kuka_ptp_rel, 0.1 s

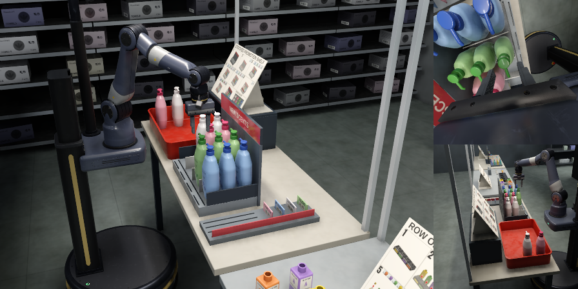R joints 51 28 77 0 75 40, 353 -358 1081, 1 0 -100, -100 1 -1, 50. Torso joints 530. Base. Camera -111 -1963 1799, 29 86 -43, 95 -32 -1

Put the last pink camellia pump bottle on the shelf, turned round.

PTP_REL {A1 -1.81, A2 -2.17, A3 2.88, A4 -0.01, A5 -0.72, A6 1.81}
